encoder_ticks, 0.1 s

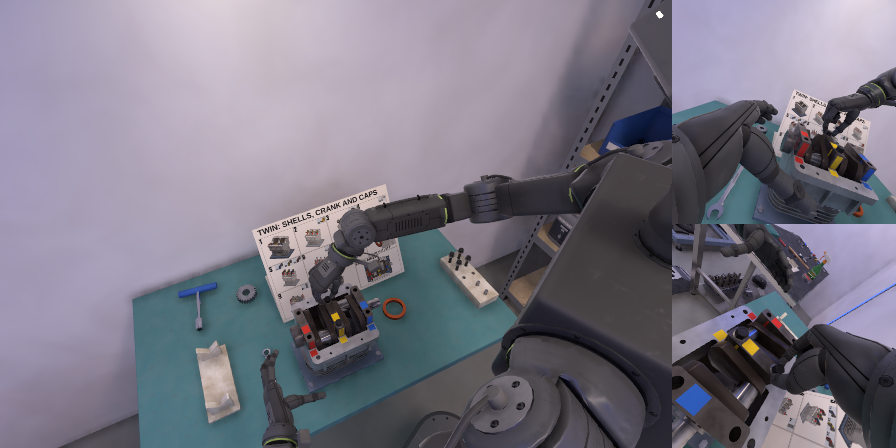R joints 45 19 -67 81 61 -53 -24, 494 35 223, 0 0 -100, 29 96 0, 6, tips 13 27 104, 13 53 105, 6 38 58, -8 34 52, -18 33 48. L joints 37 63 -97 89 56 42 66, 417 206 226, 13 -92 -36, -98 -7 -20, 81, tips 12 25 95, 18 -104 95, 3 -104 96, -10 -104 93, -24 -101 75. Torso joints 937. Base. Camera 137 363 976, 48 -50 -72, -75 -66 -4
2555,2265,1289,2975,2745,1443,1778,6,13,27,104,13,53,105,6,38,58,-8,34,52,-18,33,48,2464,2761,940,3066,2687,2531,2804,81,12,25,95,18,-104,95,3,-104,96,-10,-104,93,-24,-101,75,937,0,0,2048

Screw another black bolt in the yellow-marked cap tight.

2555,2265,1289,2975,2744,1443,1778,9,8,25,104,17,55,105,6,38,58,-8,34,51,-18,33,48,2464,2760,940,3065,2687,2531,2804,81,13,26,94,18,-104,95,4,-105,96,-10,-105,93,-24,-100,76,937,0,0,2048
